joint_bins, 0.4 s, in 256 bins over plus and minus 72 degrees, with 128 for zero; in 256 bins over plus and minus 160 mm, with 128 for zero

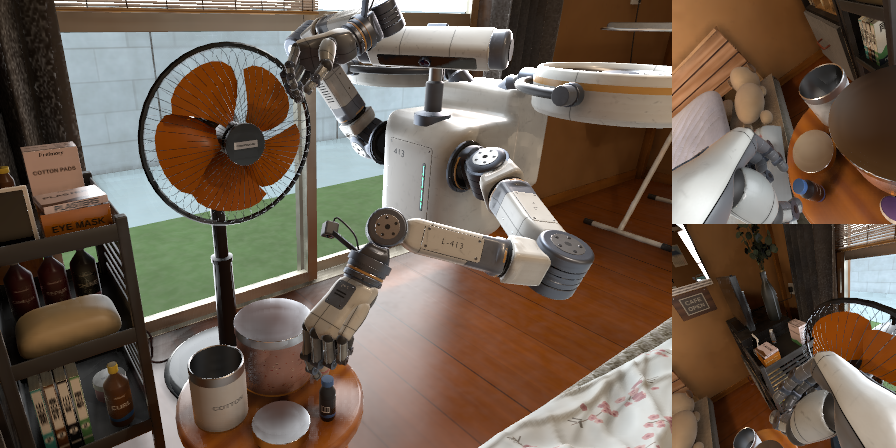R joints 146 16 -81 101 -94 104 -31, 389 32 779, 61 47 -64, 64 -77 4, 8, tips 15 35 124, 21 58 125, 4 58 125, -13 59 122, -27 61 109. L joints 60 63 -55 110 51 -79 51, 491 265 405, -1 1 -100, -99 -16 1, 20, tips 15 -22 125, 15 -71 125, 6 -44 74, -10 -40 66, -21 -39 60. Torso joints 9. Camera 829 762 885, -53 -75 -39, -82 57 1

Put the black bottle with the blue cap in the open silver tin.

128 128 128 128 128 128 128 21 128 128 128 128 128 128 128 128 128 128 128 128 128 128 128 123 128 126 128 123 133 131 52 128 128 128 128 128 128 128 128 128 128 128 128 128 128 128 128
